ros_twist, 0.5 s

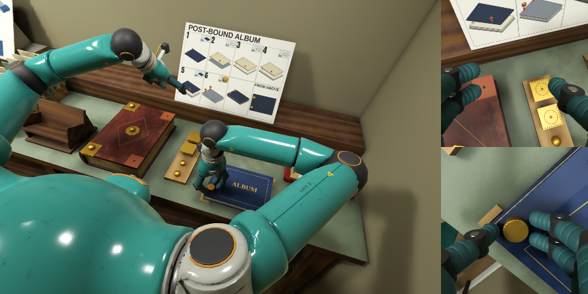R 355 -138 44, 1 0 -100, 76 -65 1, 28, tips 0 -23 146, 12 22 147, -12 22 147. L 561 70 242, 59 -18 -79, -30 -95 0, 66, tips 0 42 145, 12 -41 147, -12 -41 146. Base. Camera -59 -245 676, 68 14 -72, 28 -96 7

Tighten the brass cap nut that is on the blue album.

right_twist: {linear: {x: 0.000, y: -0.002, z: 0.001}, angular: {x: -0.02, y: 0.00, z: 2.05}}
right_gripper: {position: 0.024}
right_thumb: {thumb_x: 0.000, thumb_y: 0.010, thumb_z: 0.000}
right_index: {index_x: 0.000, index_y: -0.008, index_z: 0.000}
right_middle: {middle_x: 0.000, middle_y: -0.008, middle_z: 0.000}
left_twist: {linear: {x: 0.000, y: 0.000, z: 0.000}, angular: {x: 0.00, y: 0.00, z: 0.00}}
left_gripper: {position: 0.066}
left_thumb: {thumb_x: 0.000, thumb_y: 0.000, thumb_z: 0.000}
left_index: {index_x: 0.000, index_y: 0.000, index_z: 0.000}
left_middle: {middle_x: 0.000, middle_y: 0.000, middle_z: 0.000}
cmd_vel: {linear: {x: 0.000, y: 0.000}, angular: {z: 0.000}}
